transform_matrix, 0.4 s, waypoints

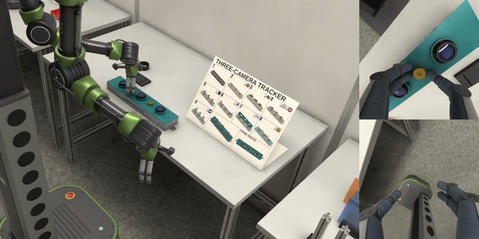R 165 -437 102, 0 0 -100, -80 -60 0, 73, tips 0 -46 145, 12 44 147, -12 45 146. L 468 19 60, -1 -1 -100, 75 66 -1, 29, tips 0 24 145, 12 -22 146, -12 -22 146. Base. Camera -489 -1139 1123, 58 51 -63, 71 -70 8
right matrix: 0.597 -0.802 -0.001 0.165 -0.802 -0.597 0.000 -0.437 -0.001 0.001 -1.000 0.102; gripper: 0.073; thumb: 0.000 -0.046 0.145; index: 0.012 0.044 0.147; middle: -0.012 0.045 0.146
left matrix: -0.663 0.748 -0.008 0.468 0.748 0.663 -0.009 0.019 -0.002 -0.012 -1.000 0.060; gripper: 0.029; thumb: 0.000 0.024 0.145; index: 0.012 -0.022 0.146; middle: -0.012 -0.022 0.146
base: 0.000 0.000 0.000

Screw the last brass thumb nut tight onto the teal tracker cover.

right matrix: 0.597 -0.802 -0.004 0.166 -0.802 -0.597 -0.002 -0.437 -0.001 0.004 -1.000 0.102; thumb: 0.000 -0.045 0.145
left matrix: -0.969 -0.247 -0.001 0.470 -0.247 0.969 0.000 0.018 0.001 0.001 -1.000 0.061; gripper: 0.030; thumb: 0.000 0.025 0.146; index: 0.012 -0.022 0.147; middle: -0.012 -0.023 0.146
